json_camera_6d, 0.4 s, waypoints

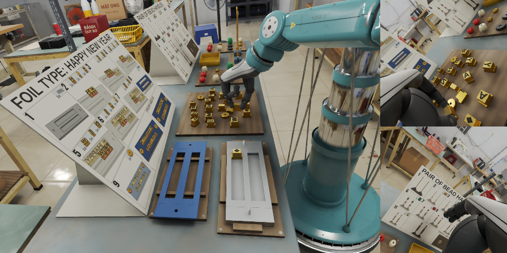R 85 -501 813, 13 82 56, -92 -12 38, 96, tips 15 -12 123, 21 106 124, 4 106 125. L 129 -61 648, 13 81 57, 86 19 -47, 5, tips 15 -33 124, 15 -62 125, 6 -45 65. Base. Camera 379, -13 -82 -56
{"right": {"position": [0.085, -0.501, 0.813], "rotation": [-0.380, 0.564, -0.733, -0.916, -0.121, 0.383], "gripper": 0.096, "thumb": [0.015, -0.012, 0.123], "index": [0.021, 0.106, 0.124], "middle": [0.004, 0.106, 0.125]}, "left": {"position": [0.129, -0.061, 0.648], "rotation": [0.493, -0.549, 0.675, 0.860, 0.192, -0.472], "gripper": 0.005, "thumb": [0.015, -0.033, 0.124], "index": [0.015, -0.062, 0.125], "middle": [0.006, -0.045, 0.065]}, "base": [0.000, 0.000, 0.000]}

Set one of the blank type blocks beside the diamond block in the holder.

{"right": {"position": [0.085, -0.501, 0.813], "rotation": [-0.380, 0.565, -0.733, -0.916, -0.121, 0.383], "gripper": 0.096, "thumb": [0.015, -0.012, 0.123], "index": [0.021, 0.106, 0.124], "middle": [0.004, 0.106, 0.125]}, "left": {"position": [0.127, -0.058, 0.642], "rotation": [0.478, -0.553, 0.683, 0.869, 0.183, -0.460], "gripper": 0.000, "thumb": [0.015, -0.038, 0.123], "index": [0.017, -0.055, 0.123], "middle": [0.006, -0.045, 0.065]}, "base": [0.000, 0.000, 0.000]}
